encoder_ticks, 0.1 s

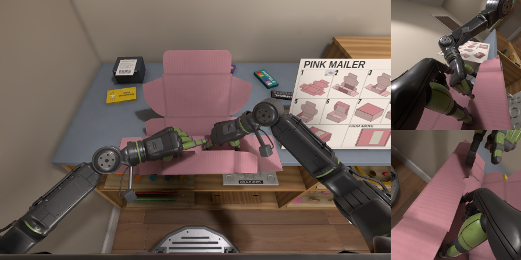R joints 32 32 -40 103 69 -78 -49, 416 -89 13, 9 -1 -100, -2 100 -1, 70, tips 15 -11 123, 15 105 124, 6 43 74, -10 40 66, -21 39 60. L joints 7 38 -33 121 90 -32 -68, 372 16 92, 40 -61 -69, -6 73 -68, 63, tips 16 5 125, 15 -104 124, 6 -44 74, -10 -40 66, -21 -39 60. Torso joints 351. Base. Head 0 54. Camera 90 0 571, 59 0 -81, 0 -100 0
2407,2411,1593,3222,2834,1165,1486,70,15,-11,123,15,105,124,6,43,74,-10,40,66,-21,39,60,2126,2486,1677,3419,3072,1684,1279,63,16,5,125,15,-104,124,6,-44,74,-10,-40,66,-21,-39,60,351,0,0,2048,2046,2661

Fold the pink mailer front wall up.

2407,2408,1579,3212,2816,1160,1486,55,15,-8,123,17,91,127,6,44,75,-10,40,67,-21,39,60,2127,2479,1677,3403,3093,1679,1247,72,9,14,122,15,-105,124,6,-44,74,-10,-40,66,-20,-39,59,351,0,0,2048,2045,2660
